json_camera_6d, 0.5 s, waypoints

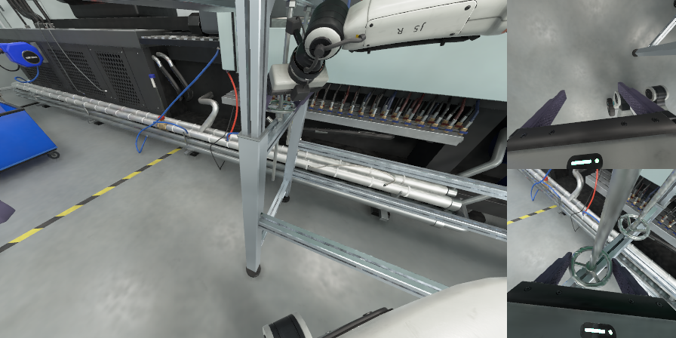R 79 -190 531, -15 14 98, 97 -16 17, 95. L -443 80 233, 0 76 65, 94 -22 25, 128. Camera 1000, 0 -76 -65
{"right": {"position": [0.079, -0.190, 0.531], "rotation": [-0.180, -0.978, 0.110, 0.972, -0.159, 0.175], "gripper": 0.095}, "left": {"position": [-0.443, 0.080, 0.233], "rotation": [-0.332, -0.611, 0.718, 0.943, -0.216, 0.253], "gripper": 0.128}}

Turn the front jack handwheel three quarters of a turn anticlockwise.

{"right": {"position": [0.073, -0.186, 0.529], "rotation": [-0.515, -0.856, -0.034, 0.712, -0.450, 0.538], "gripper": 0.085}, "left": {"position": [-0.443, 0.080, 0.233], "rotation": [-0.332, -0.612, 0.718, 0.943, -0.215, 0.253], "gripper": 0.128}}
